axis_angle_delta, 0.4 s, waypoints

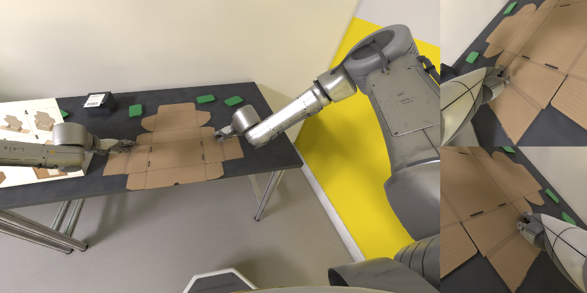R 632 -126 857, -16 -7 -98, 91 38 -17, 39, tips 30 105 101, 29 155 104, 5 166 109, -19 153 110. L 626 340 857, -17 7 -98, -92 36 18, 40, tips 30 -105 101, 29 -157 102, 5 -166 109, -18 -153 110. Base. Camera 131 -11 1450, 66 -10 -74, -15 -99 0

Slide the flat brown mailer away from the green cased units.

right position: -1.3 0.3 0.4; rotation: 0.46 0.88 -0.07 5.0; gripper: 3.8; thumb: 0.0 0.0 0.0; index: 0.0 0.0 0.1; middle: 0.0 -0.2 0.2; ring: 0.0 0.1 -0.2
left position: -1.2 -0.6 0.5; rotation: -0.56 0.83 0.07 4.6; gripper: 3.8; thumb: 0.0 0.0 0.0; index: 0.0 0.1 0.2; middle: 0.0 0.3 0.4; ring: 0.0 -0.3 -0.5
base: 0.0 0.0 0.0
